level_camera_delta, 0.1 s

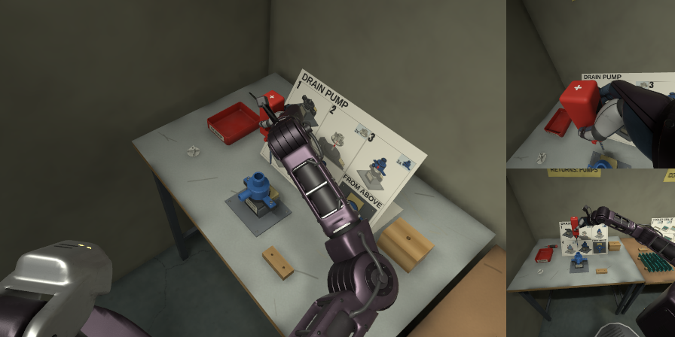R 41 569 629, -52 61 60, 77 3 64, 37, tips 9 13 104, 18 62 106, 2 63 106, -12 64 102, -24 84 88. Base. Camera 891, 0 77 64, 100 0 0

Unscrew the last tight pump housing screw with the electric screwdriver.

R555507475501502500485t501523494i500492499m501487496r501496498l500500500 B500500500
